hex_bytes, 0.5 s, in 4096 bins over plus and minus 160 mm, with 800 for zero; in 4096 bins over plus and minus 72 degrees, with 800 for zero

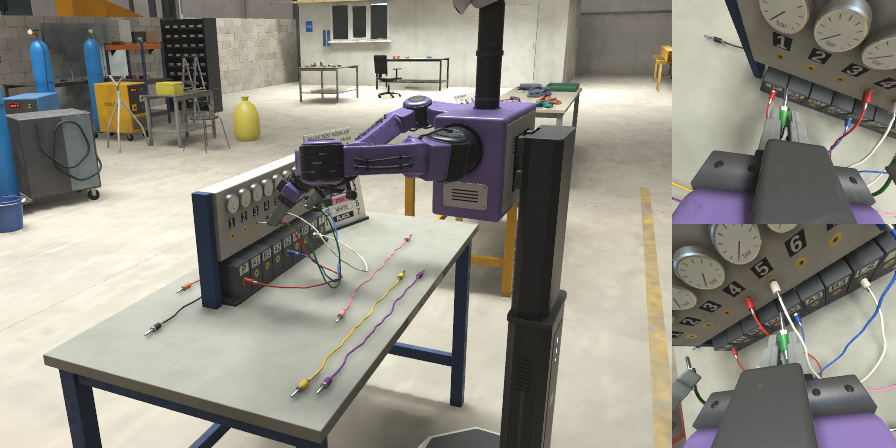R -80 495 1756, -62 74 25, 61 25 75, 15. L -177 488 1586, -58 80 15, 26 0 97, 15. Base. Camera 729, -1 30 95, 100 2 0

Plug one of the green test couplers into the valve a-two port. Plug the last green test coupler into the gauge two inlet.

4D0805D5C90F7AA774FFF8828FAA0777D83A89EFFF800800800
